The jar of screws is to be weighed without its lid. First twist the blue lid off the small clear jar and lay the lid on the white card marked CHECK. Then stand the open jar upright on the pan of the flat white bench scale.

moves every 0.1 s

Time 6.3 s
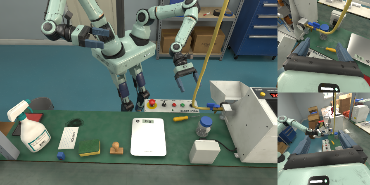C543 R464589427599512492492502400094e419543495 L567658420532550419406507467087e576593527

L511561461489496504500
L514553453490497502500
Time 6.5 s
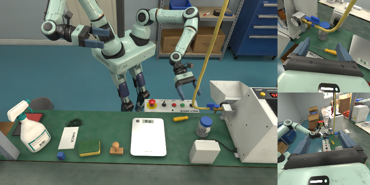C543 R464589427599512492492502400094e419543495 L568668414532546417406502465087e577606523

L516545451492498500500
L515534457
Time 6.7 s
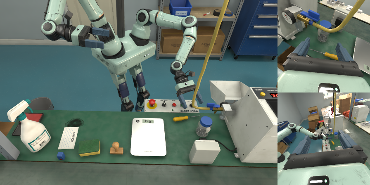C543 R464589427599512492492502400094e419543495 L571675406533542416407500463087e575616518

L512523467497501499500
L507513480498501499500
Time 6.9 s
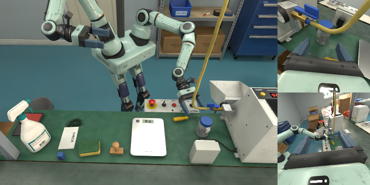C543 R464589427599512492492502400094e419543495 L573679401534540415407499463087e572622514

hold
hold
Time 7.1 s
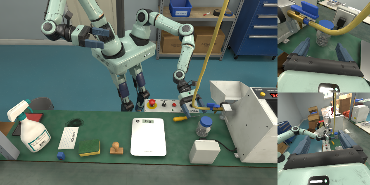C543 R464589427599512492492502400094e419543495 L574681398533539414407499463087e571624513

hold
hold
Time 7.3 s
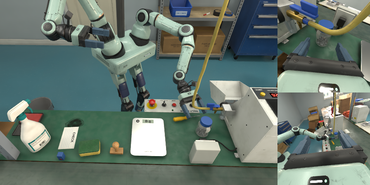C543 R464589427599512492492502400094e419543495 L574681398533539414407499463087e571624513

L504503490499500499500
L508506481498500499500
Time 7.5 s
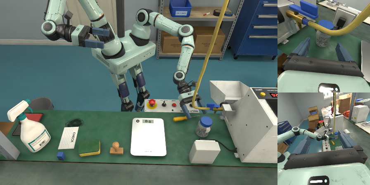C543 R464589427599512492492502400094e419543495 L575681397534538414407500463087e571625513

L511509472497500498500
L513511469497500498500
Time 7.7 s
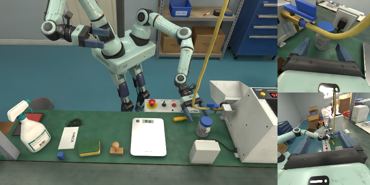C543 R464589427599512492492502400094e419543495 L577683392534537413407500463087e568627510

L513511470
L512510472498500499500
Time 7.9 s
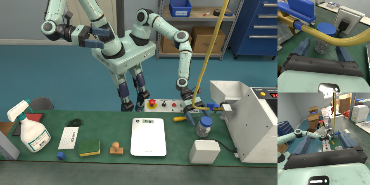C543 R464589427599512492492502400094e419543495 L579685387534535413407500463087e564631507

L510508476
L508507479
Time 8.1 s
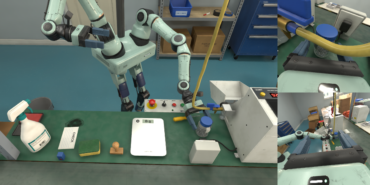C543 R464589427599512492492502400094e419543495 L580686383534535413407500464087e559634504

L505505486
hold
